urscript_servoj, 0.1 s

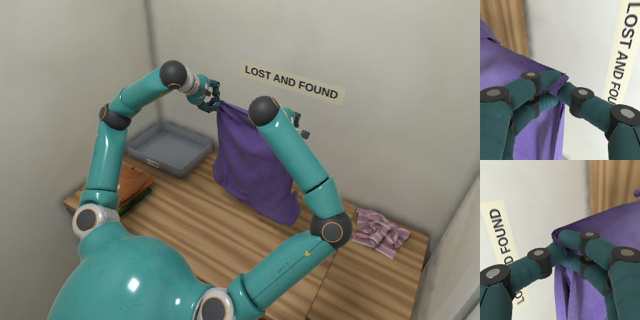R joints 159 64 -62 90 84 -107 -122, 530 -145 1290, 76 0 -65, -65 0 -76, 0, tips 0 -3 141, 12 7 144, -12 7 145. L joints 156 61 -58 89 -99 110 58, 533 136 1291, 75 0 -66, 66 0 75, 0, tips 0 5 142, 12 -6 144, -12 -8 146. Torso joints 336. Base. Camera -280 -504 1885, 65 43 -63, 58 -82 4
servoj([2.7674, 1.1147, -1.0896, 1.5752, 1.4658, -1.8697, -2.1266]) # right
rq_move(255) # right
set_thumb([0.000, -0.003, 0.141]) # right
set_index([0.012, 0.007, 0.144]) # right
set_middle([-0.012, 0.007, 0.145]) # right
servoj([2.7203, 1.0656, -1.0080, 1.5472, -1.7252, 1.9142, 1.0045]) # left
rq_move(255) # left
set_thumb([0.000, 0.005, 0.142]) # left
set_index([0.012, -0.006, 0.144]) # left
set_middle([-0.012, -0.008, 0.146]) # left
set_torso([0.336])
set_base([0.000, 0.000, 0.0000])

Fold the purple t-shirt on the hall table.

servoj([2.7869, 1.1004, -1.0875, 1.5513, 1.4571, -1.8827, -2.1408]) # right
set_thumb([0.000, 0.016, 0.129]) # right
set_index([0.012, -0.012, 0.135]) # right
set_middle([-0.012, -0.012, 0.135]) # right
servoj([2.7374, 1.0614, -1.0065, 1.5378, -1.7349, 1.9197, 0.9958]) # left
set_thumb([0.000, -0.009, 0.134]) # left
set_index([0.012, 0.006, 0.138]) # left
set_middle([-0.012, 0.007, 0.138]) # left
